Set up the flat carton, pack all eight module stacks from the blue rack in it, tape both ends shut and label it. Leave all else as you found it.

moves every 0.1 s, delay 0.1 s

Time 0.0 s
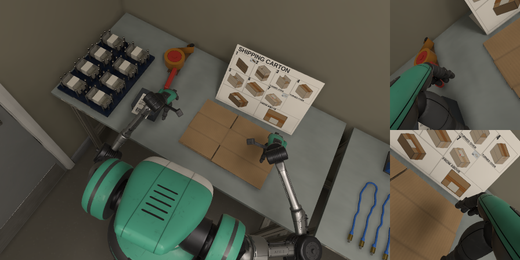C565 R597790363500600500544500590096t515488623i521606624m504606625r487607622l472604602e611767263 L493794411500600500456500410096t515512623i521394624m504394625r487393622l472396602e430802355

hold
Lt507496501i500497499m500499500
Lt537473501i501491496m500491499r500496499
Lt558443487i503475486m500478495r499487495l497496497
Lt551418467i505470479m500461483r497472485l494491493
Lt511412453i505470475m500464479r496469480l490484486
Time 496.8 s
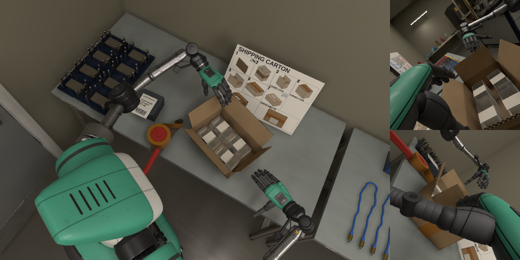C565 R589791323486581557435450557080t619514559i522609623m504609625r487610621l471602603e552777233 L540769410531588464443547567096t516512623i521394624m504394625r488393622l472396602e449757400

R493504503495503516500
R494502503496502513500
R496501502497502509500
R497501501498501505500
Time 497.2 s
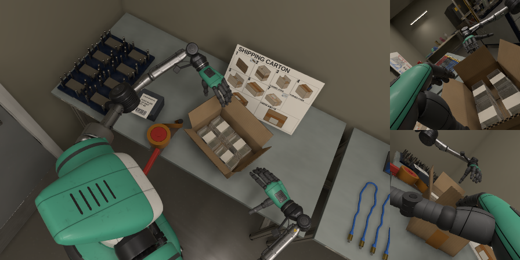C565 R586792324469580552452440564080t619514559i522609623m504609625r487610621l471602603e551780235 L540769410531588464443547567096t516512623i521394624m504394625r488393622l472396602e449757400

hold
R499499500500500501500
hold
hold
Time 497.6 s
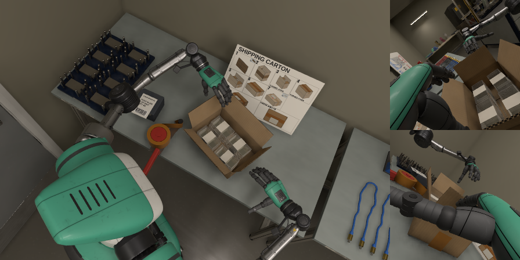C565 R585793325465579551456439565080t619514559i522609623m504609625r487610621l471602603e551780236 L540769410531588464443547567096t516512623i521394624m504394625r488393622l472396602e449757400

R500500501 L500500500
R499501502 L500505500
R497502504 L500511501
R495503505 L500517501
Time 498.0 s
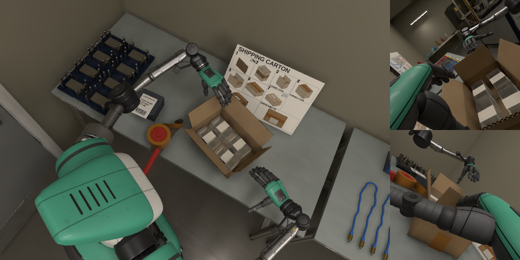C565 R584793325465579551456438565080t619514559i522609623m504609625r487610621l471602603e551780236 L540770410531588464443547567096t516512623i521394624m504394625r488393622l472396602e449758400

R494503507 L500521501
R493504508 L501523499
R493504509 L502521498
R492501509 L504512496
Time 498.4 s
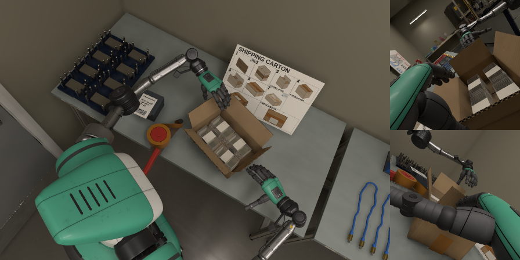C565 R582794328465579551456438565080t619514559i522609623m504609625r487610621l471602603e550781237 L541779411531588464443547567096t516512623i521394624m504394625r488393622l472396602e448761400

R491498510 L505503494
R491497510 L507496491501501500500
R492497509i500499501e498504505 L508494490
R492497509500500499500i500497501 L510493488501500501500
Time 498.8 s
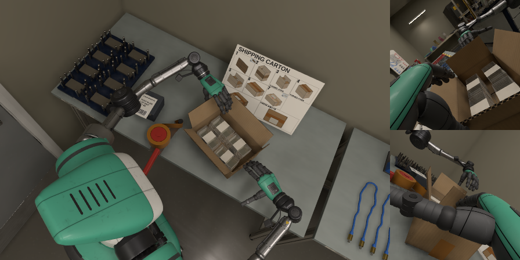C565 R579794332465579551456439565080t619514559i521608623m504609625r487610621l471602603e550782238 L543780408530588464443547568096t516512623i521394624m504394625r488393622l472396602e449763399

R491498510i500497501 L510493487
R491499510499500499500i500501500m499502500 L510492486501500501500t499500500
R492500509i500505498m499504500 L511493486502500501500t499499500
R492500510m499505500 L512496485502500501500
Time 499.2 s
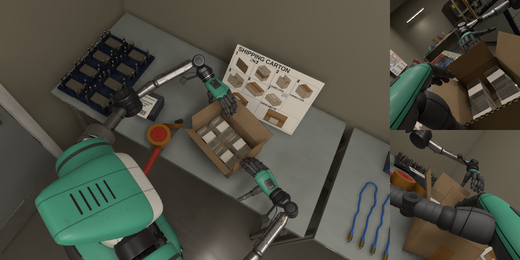C565 R575793336466580550455439566077t619514559i521605625m504608625r487610621l471602603e549783239 L547778403529589466442545568096t515514623i521394624m504394625r488393622l472396602e451762398

R492501511499500499500i500503499m499507499 L512499485503500502500
R491502511498500499500m499509498 L512501485503500503500t500496501e506495499
R490504511498500499500m500510497 L511502485504500503500t500495502
R491506512498500499500m500510497 L510505485504500503500t501494502
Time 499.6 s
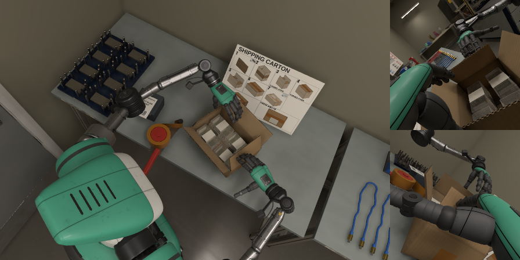C565 R572794340466581549455441567080t619514559i521609623m504610625r487610621l471602603e549784241 L552778397526592469441540570096t514516621i521394624m504394625r488393622l472396602e454761397

R492507512498500498500m500507498 L511506485504500503500t502493503
R492508511m500503499 L510510486505500505500t502491503
R492510510498500499500m499499500 L510511486506500505500t502490503
R493511508498500499500m499495501 L510512487507500505500t503489504
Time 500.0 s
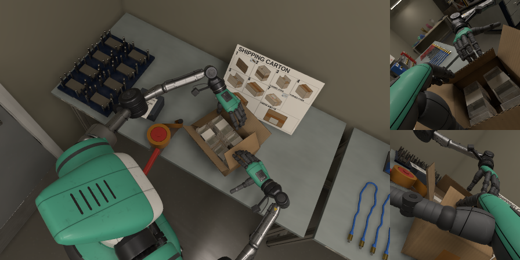C565 R570797344468582548454442568082t619514559i521609623m504614624r487610621l471602603e549785242 L556780392521595475439532572096t514517621i521394624m504394625r488393622l472396602e457760396

R494511506498500498500m499492502 L509513488506500505500t503489504
R496511504498500498500m499489503 L509515489506500505500t503489504
R497512503 L508516490506500505500t502490503
R498512502498500499500m501490503 L507516491506500505500
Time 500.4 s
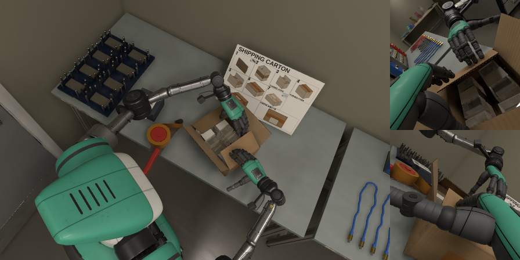C565 R567800347469583546453444568081t619514559i521609623m503612624r487610621l471602603e548786244 L559786388514598484437521575096t515513623i521394624m504394625r488393622l472396602e461759394

R499511502m502490503 L506515492505499505500
R499510501498500499500m503490502 L505515493505499504500
R499510500m503491502 L505514494505500504500t501495502
R499509500498500499500m503493501 L504515494505500504500
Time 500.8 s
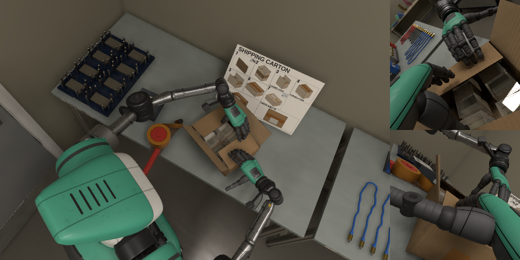C565 R567804348469583546453445569079t619514559i521609623m504608626r487610621l471602603e547787244 L561792385507600493435510576096t516510624i521394624m504394625r488393622l472396602e465759392

R500509499m502495500 L504515495504500504500t500496501
R500508499m502497499 L503514496503500503500
Rm500498499 L503510498502500502500t500496501
R500504499m499500500 L501506499501500501500t500496501
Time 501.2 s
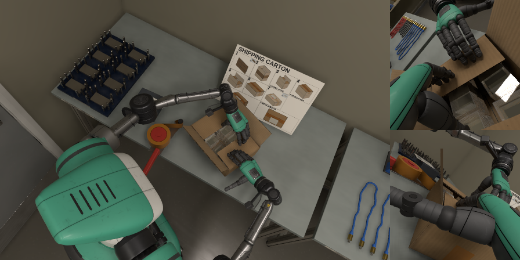C565 R566807348470584545453446570079t619514559i521609623m506608625r487610621l471602603e547787244 L562798383501600499435501576096t516510624i521394624m504394625r488393622l472396602e468759390

Rm497502500 Lm499499500
Rm496503501 Lt499497501
R501500500 Lm499498500
R501500500499500500500m498502501 Lt499497501
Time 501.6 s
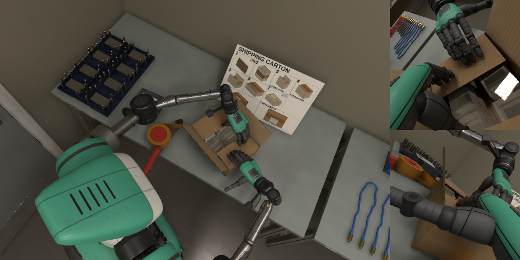C565 R566807348470584545453446570080t619514559i521609623m503610625r487610621l471602603e547788244 L562798383500600500435500576096t516511623i521394624m504395625r488393622l472396602e468759389

Rm500500501 Lm500498500
Rm503498500 L500503501t499498501m500498500
Rm505496500 L499503502
Rm506497499 L498503503
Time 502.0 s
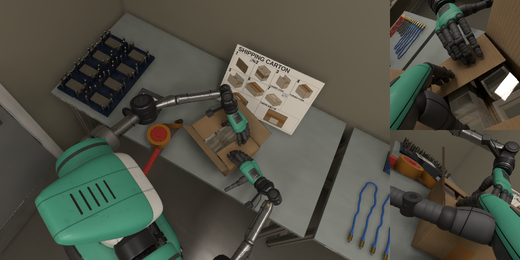C565 R566807348470585544453447570081t619514559i521609623m503611625r487610621l471602603e547787245 L562798383500600500435500576096t516511624i521394624m504394625r488393622l472396602e468759389

Rm505496499 L497502504t499499500
R501497500 L497502504t499500500
R502493499m499497500 L497502505t499501499
R502487497m495498501 L497502505t499502499m500502500
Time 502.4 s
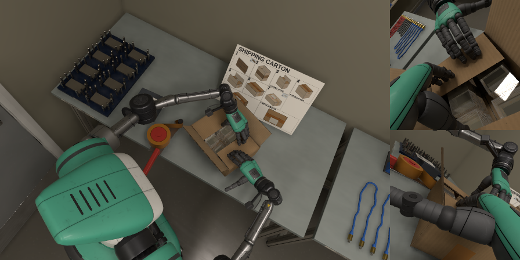C565 R567806347470585544453447570079t619514559i521609623m508608624r487610621l471602603e547787245 L562798384500600500436500576096t516509624i521394624m504391625r488393622l472396602e468759390

R500482496m496501501 Lt499503499m500504501
R495477496500501500500m498502501 Lt499504499m500505501
R490474495501504500500m500502500 Lt499504498m500506501
R485472494501506500500
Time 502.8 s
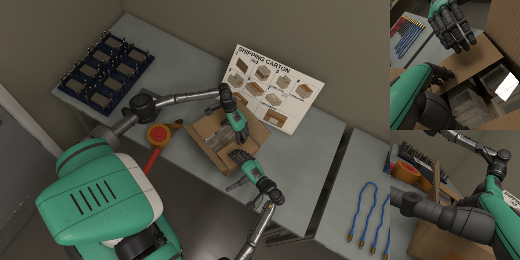C565 R566800346470585544453447571079t619514559i521609623m504608625r487610621l471602603e548785242 L561798384501600500436501576096t515510624i521394624m504390624r488393622l472396602e467759390

R480473493501506500500 Lm500507502
R475476493501506501500e495501477
R470481492501507501500 Lt500500501m500507501
R466487492501507501500 Lt500499501m500506501
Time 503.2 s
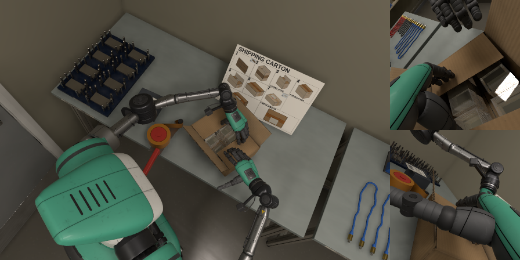C565 R559789343475584548459446574080t619514559i521609623m504609625r487610621l471602603e548785233 L561798385501600500436501576096t515511622i521394624m504392625r488393622l472396602e467759390

R462494494501507501500 Lt500497501
R461497496501507501500
R460498497501506501500 Lt501497501
R460498497502506501500
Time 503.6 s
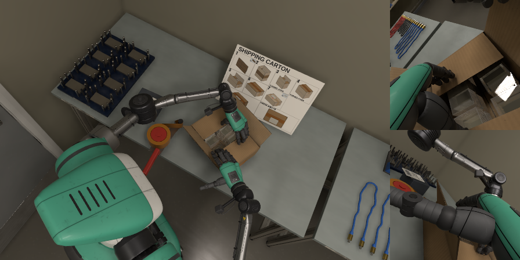C565 R542785341480583551469445577080t619514559i521609623m504609625r487610621l471602603e545785222 L561798385500600500436501576096t515510623i521394624m504394625r488393622l472396602e467759390

R460499499502507501500e493502486 Lt501497500
R462501501502507501500 Lt501498500
R466505504502506501500 Lt501499500
R469511505502505501500e488517501 Lm500503501
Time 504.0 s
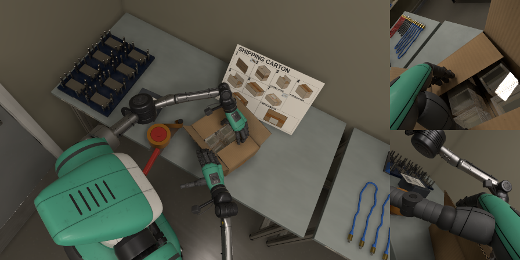C565 R526785341484582555477442579080t619514559i521609623m504609625r487610621l471602603e542785216 L561798385500600500436501576096t515509623i521394624m504394625r488393622l472396602e467759390

R471517504502505500500e476531504
R476521504502505500500e465539505
R483523504502506500500e461535503
R490523505501505500500e465527502 Lt501498500m500502500
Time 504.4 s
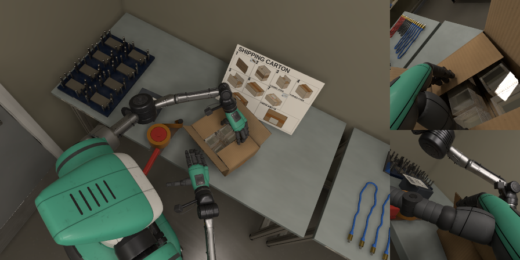C565 R515792342488580559484440578080t619514559i521609623m504609625r487610621l471602603e533796217 L561798385500600500436500576096t515510623i521394624m504395626r488393622l472396602e467759390

R495521506501503500500e470522504
R500517508501502500500e476517506
R502513508501502500500 Lm501502500
R502507505e490507504
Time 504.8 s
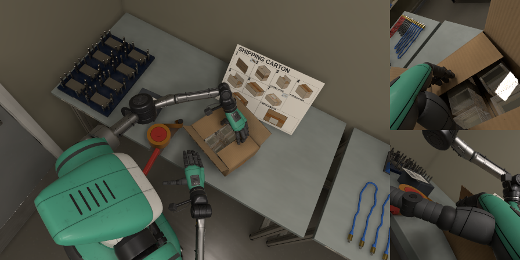C565 R513800345490579561488438578080t619514559i521609623m504609625r487610621l471602603e520806219 L561798385500600500436500576096t515509623i521394624m504394625r488393622l472396602e467759390

Lm500501501
hold
R500500500
hold
Lm500501500
